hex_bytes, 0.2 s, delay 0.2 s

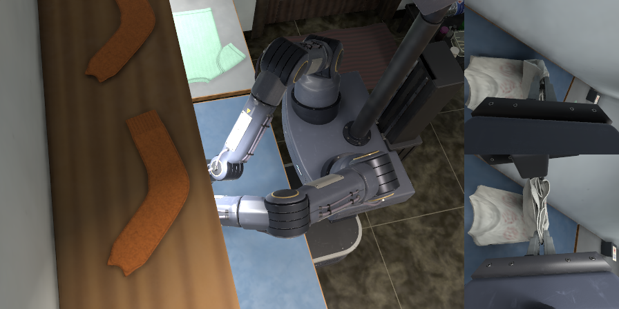R -95 1267 531, -69 72 12, -47 -57 67, 8. L -204 1270 457, -48 81 34, -47 -57 68, 8. Base. Camera 1450, 6 90 44, 100 -7 0

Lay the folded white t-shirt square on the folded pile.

8017468007817E07A6EF38027487FF7517E57E5F65800800800
